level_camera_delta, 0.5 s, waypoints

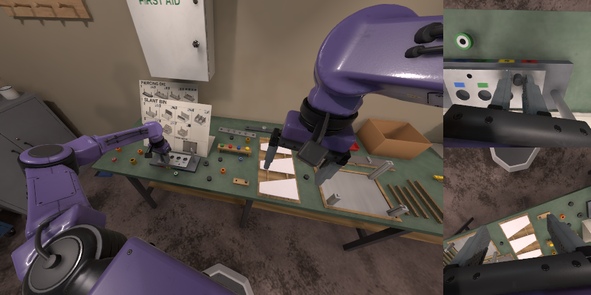R 152 262 188, 0 100 0, -92 0 39, 94. L -309 634 519, 0 100 0, -93 0 36, 22. Base. Head 23 46. Camera 683, 0 72 69, 100 0 0

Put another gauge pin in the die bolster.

R500500500 L520458494500501500500 B500500500
